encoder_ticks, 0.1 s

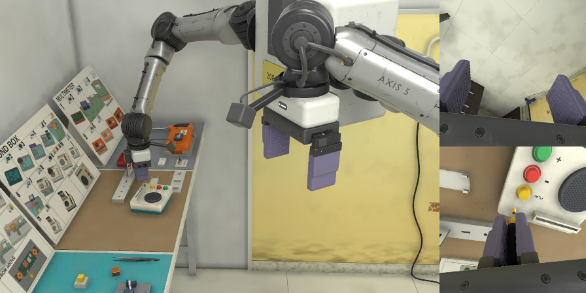R joints 56 76 -107 106 62 -47 -127, 316 -457 76, 0 0 -100, 17 99 0, 11. L joints 75 81 -48 119 102 -115 39, 367 441 531, 0 0 -100, 0 -100 0, 94. Torso joints 502. Base. Camera 737 947 847, -40 -81 -42, -89 46 -2
2680,2912,836,3257,2749,1519,602,11,2904,2974,1505,3397,3209,737,2493,94,502,0,0,2048

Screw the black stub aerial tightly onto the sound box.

2676,2909,835,3256,2743,1522,609,0,2904,2974,1505,3397,3209,737,2493,94,502,0,0,2048
